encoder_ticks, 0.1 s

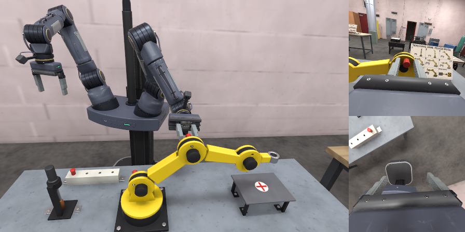R joints -22 8 -2 102 -19 78 25, 381 -172 309, 0 0 -100, 0 -100 0, 110. L joints -21 43 -72 124 -17 -74 34, 523 452 282, 95 31 1, 31 -95 5, 36. Torso joints 505. Base. Camera 1002 503 593, -87 -18 -45, -23 97 5
1802,2136,2027,3205,1832,2939,2331,110,1807,2536,1230,3455,1858,1204,2430,36,505,0,0,2048

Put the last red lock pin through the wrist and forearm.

1802,2136,2027,3205,1832,2938,2331,110,1806,2535,1229,3457,1857,1203,2429,36,505,0,0,2048
